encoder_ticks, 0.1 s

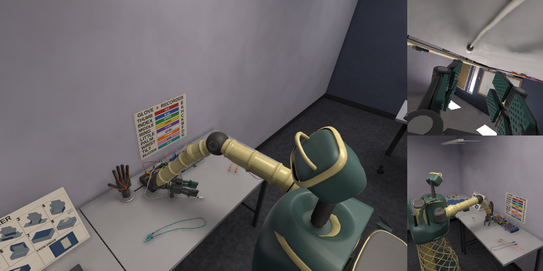R joints 102 -9 22 66 -43 -113 -8, 713 -102 59, -62 -73 -30, 76 -65 0, 50. Torso joints 655. Base. Camera -9 565 1152, 58 -58 -58, -70 -72 3
3204,1946,2297,2795,1558,766,1951,50,655,0,0,2048

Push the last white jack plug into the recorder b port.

3203,1947,2296,2798,1563,768,1957,42,655,0,0,2048
